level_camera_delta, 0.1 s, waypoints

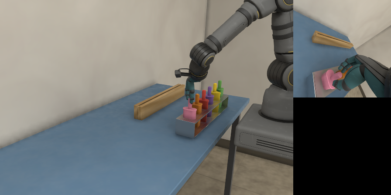R 170 306 941, 2 100 2, 0 -2 100, 31, tips 13 18 104, 20 61 105, 6 61 105. Base. Camera 452, 0 30 95, 100 -1 0

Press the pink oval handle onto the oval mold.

R510442500501501501528t500483500i500517500m500516500 B500500500
